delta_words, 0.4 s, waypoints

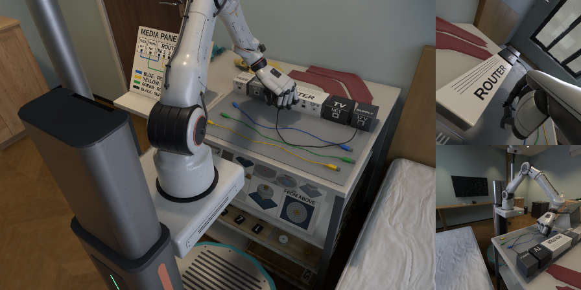R 193 760 1096, 3 100 -3, 86 -4 -52, 0, tips 24 51 154, 26 80 157, 9 64 90, -14 61 80, -31 60 73. Base. Camera 797, -5 65 76, 100 8 0

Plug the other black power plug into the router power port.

R right 56 down 2 near 35 cw 7 close 1t501508497i502492496m500500500r500500499l501500500
